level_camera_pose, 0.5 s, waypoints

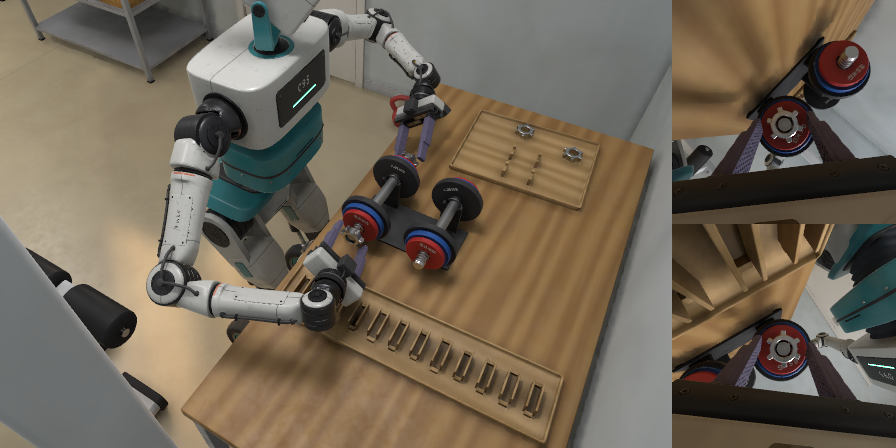R 19 903 730, 24 33 91, -66 -63 40, 70. L 175 903 992, -24 34 -91, 66 -63 -41, 70. Base. Camera 988, -1 76 65, 100 1 0
R505726432524533591434437540070 L544726498476534409566437459070 B500500500

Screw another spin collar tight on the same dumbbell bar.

R505726432543542580415489551070 L544726498457542420585489448070
